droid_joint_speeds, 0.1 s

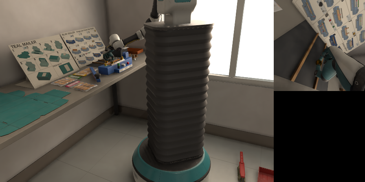R joints -10 35 75 -6 -53 54, 307 -589 792, -21 -20 -96, 69 -73 0, 8, tips 18 30 106, 18 62 108, 6 44 64, -10 42 57, -22 41 52. Torso joints 461. Base. Camera 532 1258 1277, -22 -90 -38, -97 25 -5

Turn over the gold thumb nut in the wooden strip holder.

[0.28, -0.24, -0.32, -0.62, -0.24, -0.11, 1.00, 0.000, 0.000, 0.000, 0.000, 0.000, 0.000, 0.000, 0.000, 0.000, 0.000, 0.000, 0.000, 0.000, 0.000, 0.000, 0.000, 0.000, 0.000, 0.00]
